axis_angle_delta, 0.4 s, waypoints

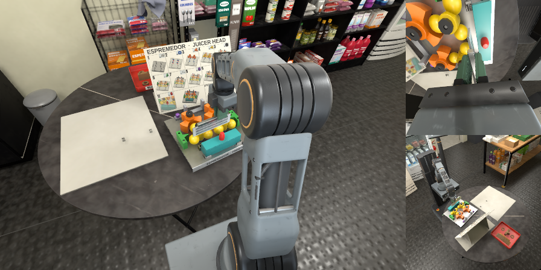R 483 -101 187, 0 0 -100, -99 -16 0, 11. Base. Head -20 49. Camera 14 139 665, 62 -23 -75, -34 -94 0

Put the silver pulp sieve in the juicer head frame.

position: 0.1 -2.8 -1.7; rotation: -0.93 -0.16 -0.32 0.1; gripper: 0.0
base: 0.0 0.0 0.0
head: -0.1 0.0
